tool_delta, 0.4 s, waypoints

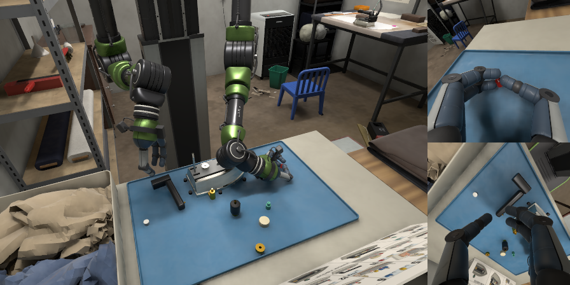R -180 461 529, -1 100 0, 25 0 97, 22, tips 0 -20 146, 12 19 147, -12 19 147. L 217 599 677, 66 43 62, 54 29 -79, 1, tips 0 10 129, 12 -5 129, -12 -10 131. Base. Camera 1419, -2 59 81, 100 4 0

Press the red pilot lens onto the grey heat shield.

R500501499500499498500t500500500i500500500m500499500 L498500501500500500499t500498499i500500500m500507496 B500501500
